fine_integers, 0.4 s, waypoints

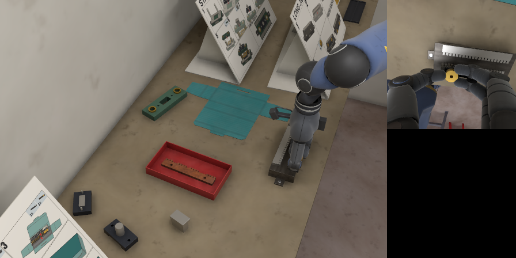R 494 -137 46, 0 0 -100, 41 -91 0, 15, tips 0 -22 159, 15 15 160, -15 16 160. Base. Camera 86 670 987, 50 -52 -69, -73 -69 -1
49350,-13658,4556,-30692,-6538,-20,1495,0,-2235,15870,1517,1463,15963,-1517,1556,15991,0,0,0

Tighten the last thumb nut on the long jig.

49439,-13760,4526,-31297,2130,7,42,0,-1117,15340,1517,690,15576,-1517,705,15584,-7,7,0
